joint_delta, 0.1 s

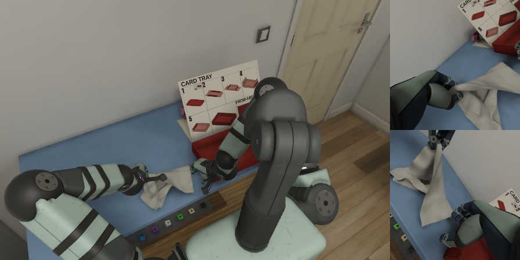R joints 128 10 42 138 48 42 15, 419 -80 74, 13 3 -99, 97 20 14, 44, tips 12 11 104, 18 67 105, 3 68 105, -11 68 102. L joints 138 30 34 131 25 25 -6, 468 105 123, 5 -26 -96, -99 9 -8, 0, tips 14 -37 102, 18 -48 104, 3 -47 104, -10 -45 102. Torso joints 765. Base. Camera -85 207 911, 62 -33 -71, -47 -88 0

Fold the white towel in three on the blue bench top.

R501500501500500499500501t500500500i500500500m500500500r500500500 L502499501500501498502501t500489495i499508497m500502499r500500500 B500500500
